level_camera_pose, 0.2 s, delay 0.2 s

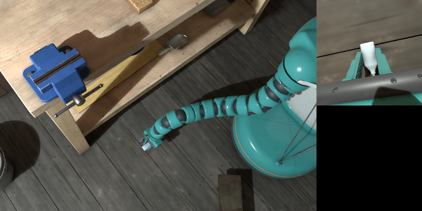R 73 1690 398, -26 94 -21, -63 0 77, 28. Camera 1732, 8 93 36, 100 -8 0
R518923349474594479437500577028

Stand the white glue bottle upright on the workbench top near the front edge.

R518914350474595483434495575025
